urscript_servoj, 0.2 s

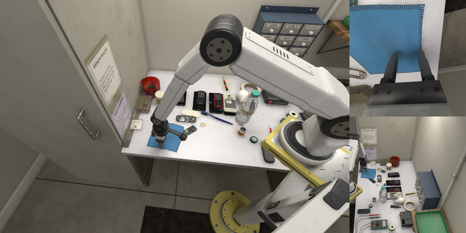R joints -34 63 95 1 22 -6, 485 252 22, 0 0 -100, -63 78 1, 39. Camera 168 433 679, 48 -38 -79, -62 -78 0
servoj([-0.5888, 1.1000, 1.6527, 0.0131, 0.3906, -0.0993])
rq_move(110)

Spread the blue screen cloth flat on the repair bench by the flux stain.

servoj([-0.5796, 0.9933, 1.7332, 0.0054, 0.4251, -0.1100])
rq_move(77)
